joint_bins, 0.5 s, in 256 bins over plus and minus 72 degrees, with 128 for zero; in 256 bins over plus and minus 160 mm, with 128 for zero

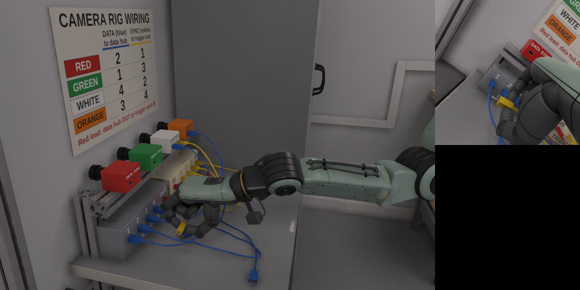R joints -48 22 81 -36 -50 39, 625 480 68, 41 13 -90, 86 29 43, 1, tips 23 41 128, 24 70 130, 8 52 87, -13 49 77. Torso joints 631. Camera 197 963 512, 53 -77 -36, -83 -56 0

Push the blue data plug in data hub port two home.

128 128 127 128 129 128 1 128 128 128 128 128 128 128 128 128 128 128 128 128
